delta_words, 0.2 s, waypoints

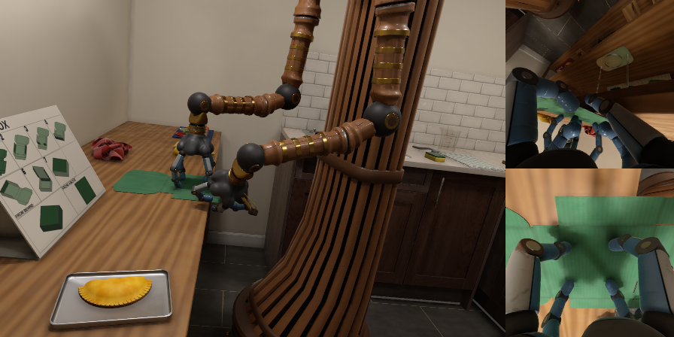R -167 437 1260, 0 100 0, 74 0 -68, 100, tips 0 -59 179, 63 -3 178, 1 61 178, -62 -1 179. L -65 471 1118, -33 79 52, 2 56 -83, 15, tips 0 0 178, 34 0 132, 0 -34 132, -34 0 132. Camera 1297, 4 28 96, 99 -13 0

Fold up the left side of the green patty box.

R right 2 down 6 away 1 tipaway 0 open 1t500498499i493509501m497499502r505502501 L right 0 cw 1 close 1t500500500i499500501m500500500r500500500
